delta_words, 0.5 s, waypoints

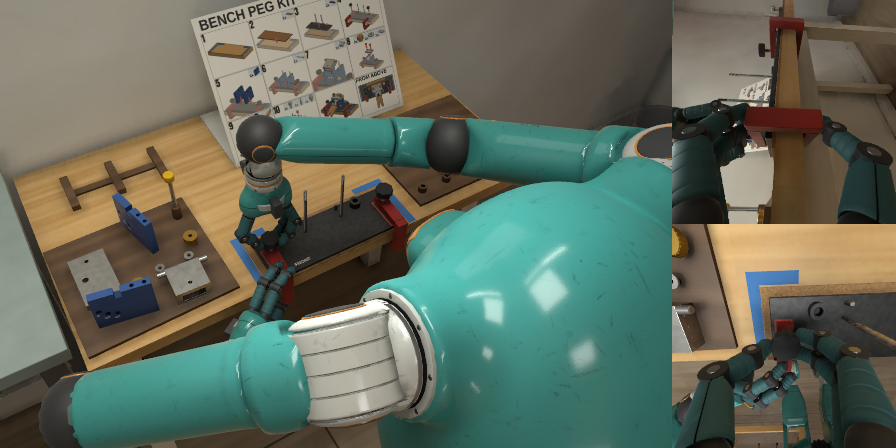R -91 874 722, 1 100 1, 84 -1 54, 23, tips 0 -20 145, 12 20 146, -12 19 147. L -64 942 670, 44 1 90, 0 100 -1, 70, tips 0 44 145, 12 -44 146, -12 -44 146. Base. Camera 934, 2 75 66, 100 -3 0

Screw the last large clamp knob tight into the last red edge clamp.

R up 1 ccw 16 open 8t500495500i500504500m500504500 L right 1 tipaway 0 close 15t500476496i500517498m500518499 B501500500
